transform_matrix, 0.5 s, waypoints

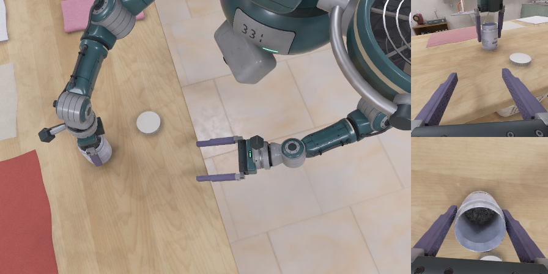R 431 -294 49, 7 -6 -100, -69 -73 0, 80. L 336 -24 73, 47 -85 -26, -88 -48 0, 80. Camera 577 110 968, -32 -16 -93, -47 88 1
right matrix: 0.725 -0.686 0.066 0.431 -0.683 -0.728 -0.060 -0.294 0.089 -0.002 -0.996 0.049; gripper: 0.080
left matrix: 0.125 -0.875 0.467 0.336 -0.224 -0.484 -0.846 -0.024 0.966 0.001 -0.257 0.073; gripper: 0.080

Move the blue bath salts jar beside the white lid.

right matrix: 0.725 -0.686 0.067 0.431 -0.683 -0.728 -0.060 -0.294 0.090 -0.003 -0.996 0.049; gripper: 0.052
left matrix: 0.125 -0.875 0.467 0.336 -0.224 -0.484 -0.846 -0.024 0.966 0.001 -0.257 0.072
